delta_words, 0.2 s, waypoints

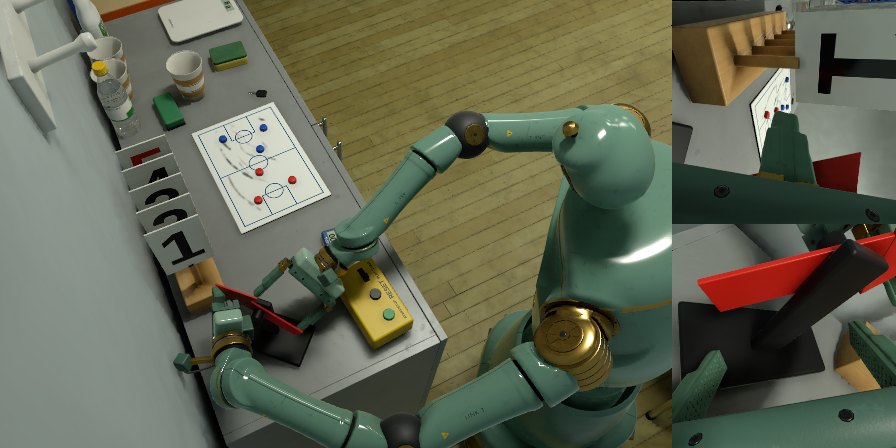R -142 1070 478, -73 48 -49, -66 -67 34, 109. L -256 1006 483, -32 26 91, 15 -94 32, 0. Camera 1958, -3 85 53, 100 3 0

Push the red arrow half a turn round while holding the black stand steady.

R down 4 near 1 tipaway 1 open 1 L right 25 up 57 near 9 tipnear 11 cw 10 tipleft 20 open 1
